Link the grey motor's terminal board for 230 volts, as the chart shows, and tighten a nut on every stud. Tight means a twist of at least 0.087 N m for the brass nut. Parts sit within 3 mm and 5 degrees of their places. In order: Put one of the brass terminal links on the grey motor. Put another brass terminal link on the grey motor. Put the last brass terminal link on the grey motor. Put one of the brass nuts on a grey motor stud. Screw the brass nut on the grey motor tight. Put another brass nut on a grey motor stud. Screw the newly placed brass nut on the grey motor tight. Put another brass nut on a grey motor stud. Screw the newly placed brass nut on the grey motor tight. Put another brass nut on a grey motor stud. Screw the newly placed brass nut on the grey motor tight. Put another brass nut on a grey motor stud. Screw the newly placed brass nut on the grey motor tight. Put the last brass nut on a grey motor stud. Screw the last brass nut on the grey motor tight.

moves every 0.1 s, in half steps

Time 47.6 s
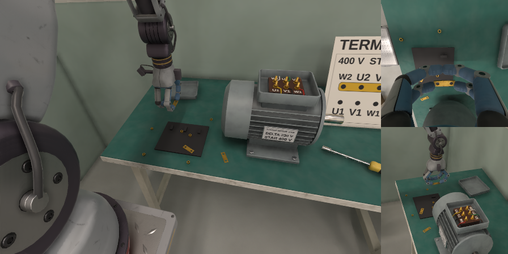C542 R475602393500600500524500597000t518491630i518503630m482525630r482474630e465458346

R504472497
R504472497
R504470500
R504470500
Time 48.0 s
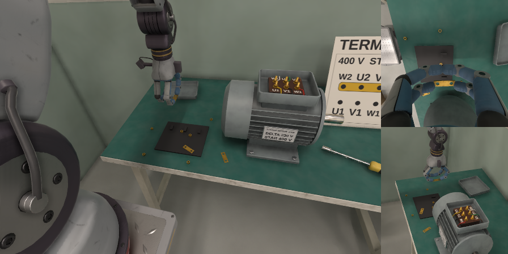C542 R476595393500600500524500597000t518491630i518503630m482525630r482474630e465454342

R504470500
R505472498
R505472498
R506472501499502502500
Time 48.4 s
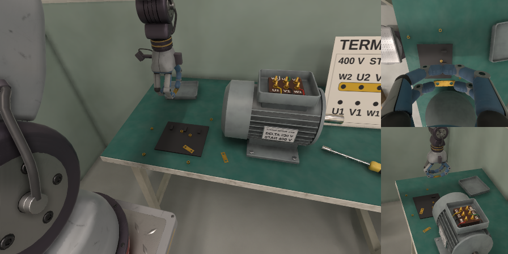C542 R477589393500600500524500597000t518491630i518503630m482525630r482474630e464450338

R506472501
R507472499
R508472498
R513472498
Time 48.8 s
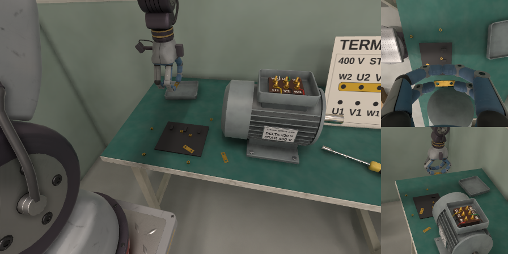C542 R478583392500600500525500597000t518491630i518503630m482525630r482474630e464448334

R513472498
R514474499
R516476500
R519476499
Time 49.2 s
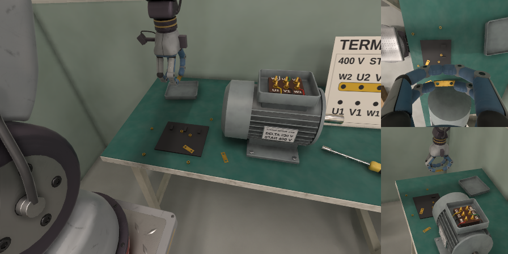C542 R482577392499600500525500597000t518491630i518503630m482525630r482474630e465445330

R522480498
R522482496
R524482497
R524484497
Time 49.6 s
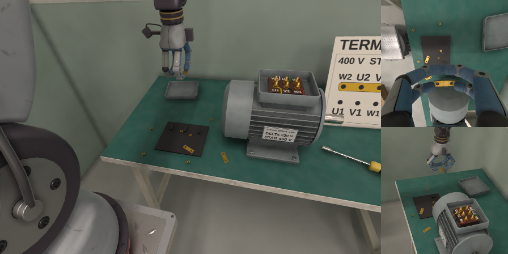C542 R486573392499600500525500597000t518491630i518503630m482525630r482474630e467444327

R524486497
R524488497
R525490495
R525490495
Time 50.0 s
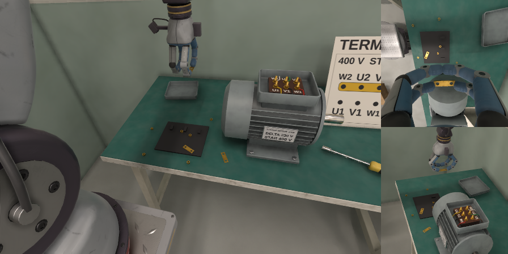C542 R492570391499600500525500597000t518491630i518503630m482525630r482474630e469443326

R525490495
R525492495
R524494497
R524494497
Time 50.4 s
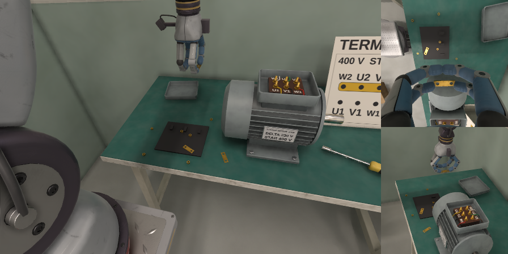C542 R497569390499600500525500597000t518491630i518503630m482525630r482474630e471443325

R524494497
R524492497
R524492497
R523492499
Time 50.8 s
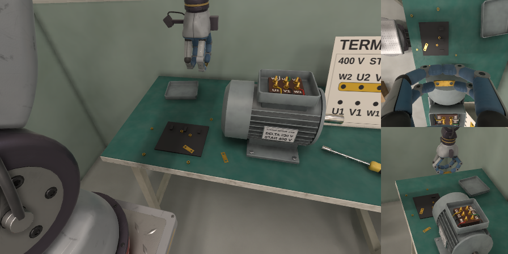C542 R502567389499600500525500597000t518491630i518503630m482525630r482474630e473443324

R523494499
R522494498500502500500
R522494496
R521492495
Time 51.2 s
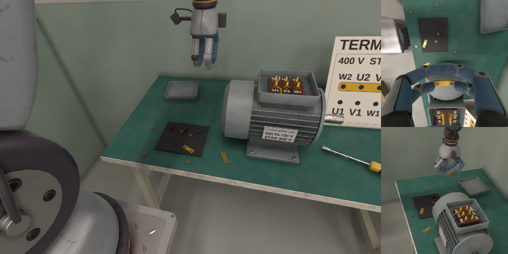C542 R507566389499600500526500597000t518491630i518503630m482525630r482474630e475443323

R520494497
R520494497
R517496498
R515494497
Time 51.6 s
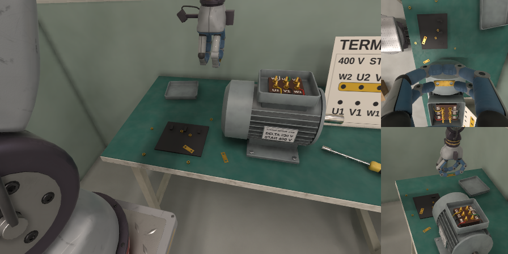C542 R511564388499600500526500597000t518491630i518503630m482525630r482474630e476443322

R515496497
R517496498
R514496499
R513496498
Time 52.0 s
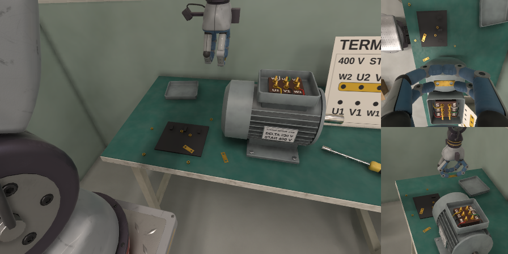C542 R515563388499600500526500597000t518491630i518503630m482525630r482474630e478444322

R512496499
R512496499
hold
hold
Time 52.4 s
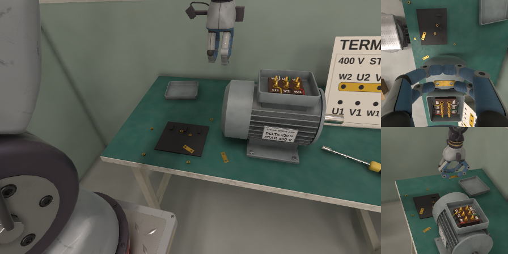C542 R517563387499600500526500597000t518491630i518503630m482525630r482474630e478444322

hold
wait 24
R505502498
R511502497
R516504495
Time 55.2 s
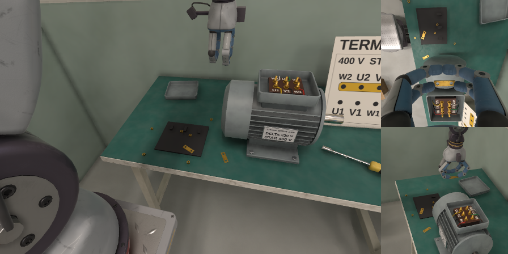C542 R518563387499600500526500597000t518491630i518503630m482525630r482474630e479444322

R518504496
R520506497
R521504495
R524506493
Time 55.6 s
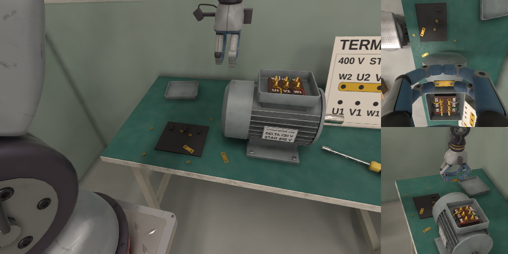C542 R522564386499600500526500597000t518491630i518503630m482525630r482474630e481445322

R525506491
R524508493
R524506493501500498500
R529506493
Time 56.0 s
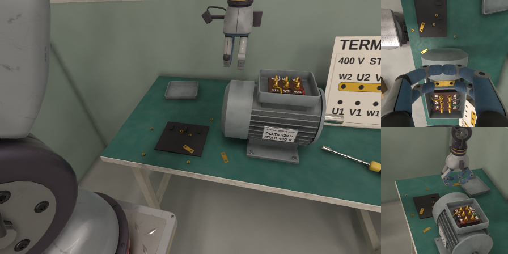C542 R527565384500600500526500597000t518491630i518503630m482525630r482474630e484446322

R528506495
R526506494
R526504494
R524506493
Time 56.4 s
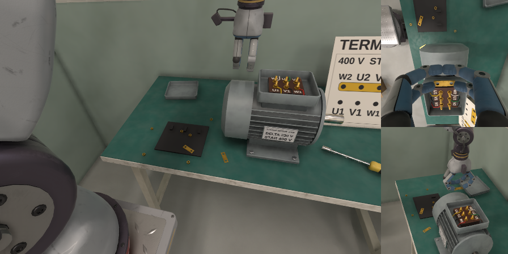C542 R533566383500600500526500597000t518491630i518503630m482525630r482474630e487447322

R523508494
R522506493
R519506494
R514504494
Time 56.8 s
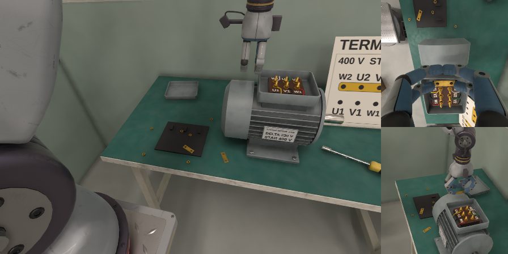C542 R538568381500600500526500597000t518491630i518503630m482525630r482474630e490449323

R512504495
R508502498
hold
hold
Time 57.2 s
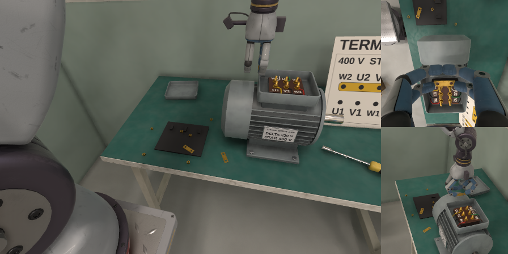C542 R540568381500600500526500597000t518491630i518503630m482525630r482474630e491449323

hold
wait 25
R507500499
R515502497500502500500
R521504495
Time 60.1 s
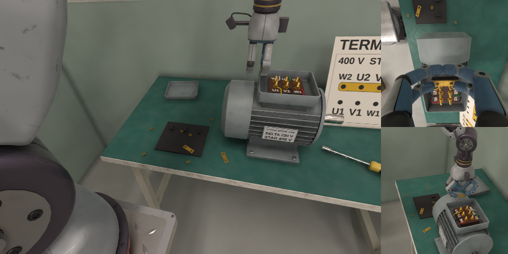C542 R542569380500600500527500596000t518491630i518503630m482525630r482474630e492450323

R523504494
R526502494
R527502492
R524504493
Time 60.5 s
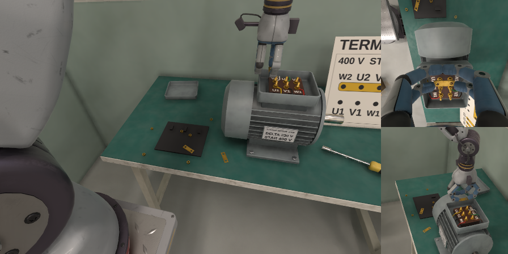C542 R547569379500600500527500596000t518491630i518503630m482525630r482474630e495451323

R523506494
R521508495
R518508496
R510504498
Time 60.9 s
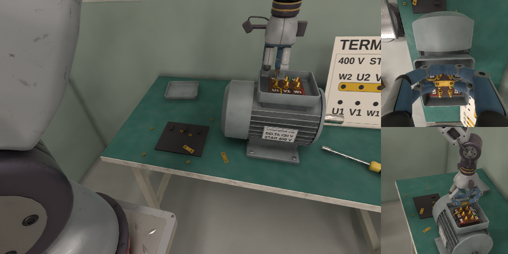C542 R551571378500600500527500596000t518491630i518503630m482525630r482474630e498453323

hold
hold
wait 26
R501508498
R501514498
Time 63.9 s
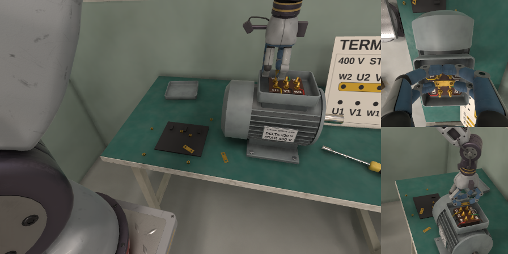C542 R552571378500600500527500596000t518491630i518503630m482525630r482474630e498453323

R501516498
R500512500
R500508500
R498506499
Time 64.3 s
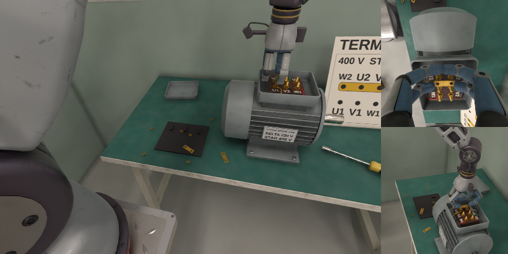C542 R552574378500600500527500596000t518491630i518503630m482525630r482474630e499454324

hold
hold
hold
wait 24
R501500503
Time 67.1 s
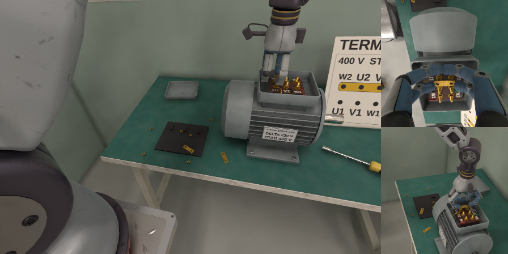C542 R552575378500600500527500596000t518491630i518503630m482525630r482474630e499454324

hold
hold
hold
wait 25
R500502500
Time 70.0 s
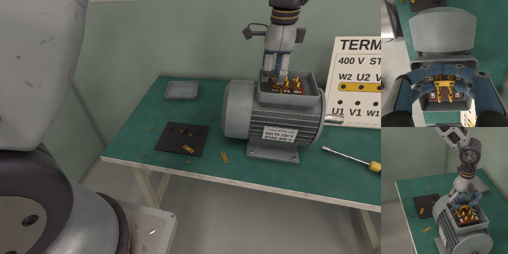C542 R552575378500600500527500596000t518491630i518503630m482525630r482474630e499454324

hold
R500504500
hold
R500500500
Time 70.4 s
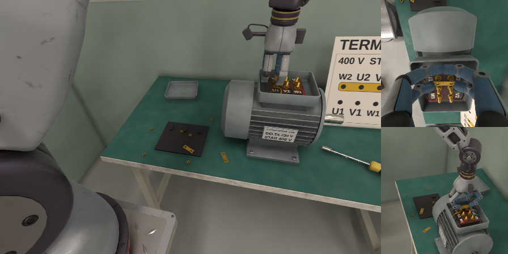C542 R552575378500600500527500596000t518491630i518503630m482525630r482473630e499455324

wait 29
R499500502
hold
hold
hold
hold
hold
hold
hold
hold
hold
hold
hold
hold
hold
hold
hold
hold
hold
hold
hold
hold
hold
hold
hold
hold
hold
hold
hold
R498500499
hold
hold
hold
R500502500
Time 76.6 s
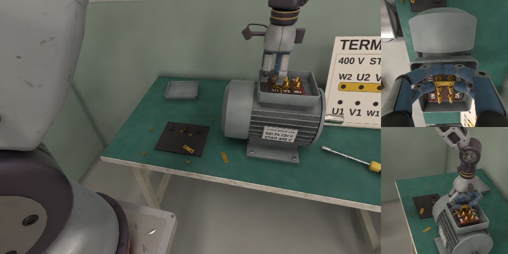C542 R551575378500600500527500596000t518491630i518503630m482525630r482473630e499455324

hold
hold
R500502500
hold
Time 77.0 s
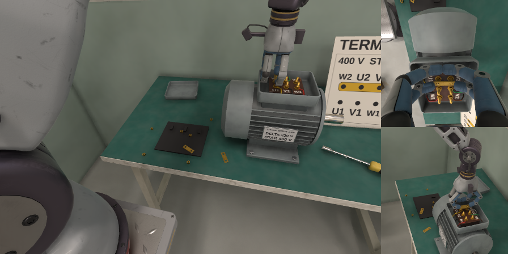C542 R551575378500600500527500596000t518491630i518503630m482525630r482473630e499455324

R497502501
hold
R500502500
R500502500
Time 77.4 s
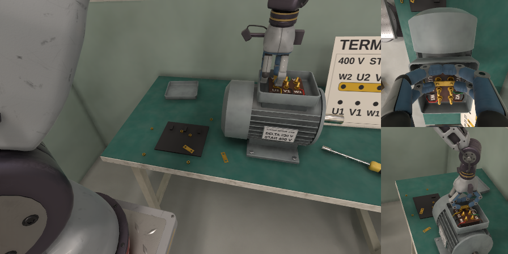C542 R551576378500600500527500596000t518491630i518503630m482525630r482473630e499455324

R500504500
hold
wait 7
Rt500499500i500500499m500497499r500503499
Rt500491501i500511501m500501500r500500499
